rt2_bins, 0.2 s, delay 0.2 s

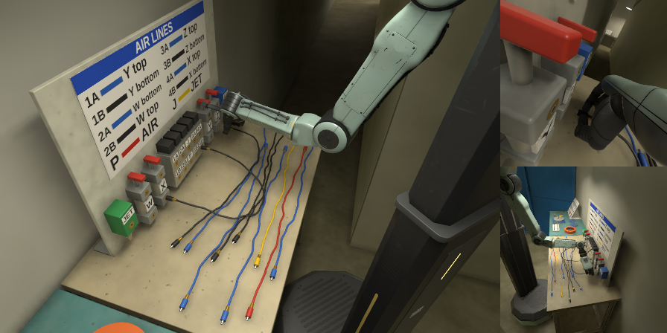R 657 169 38, 27 12 -95, 66 -75 9, 0, tips 23 42 128, 25 68 130, 8 55 75, -14 52 67. Base. Camera -316 602 762, 66 -36 -66, -48 -88 0

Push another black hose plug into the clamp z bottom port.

0 132 131 127 128 128 128 255 128 128 128 128 128 128 128 128 128 128 128 128 128 128 128
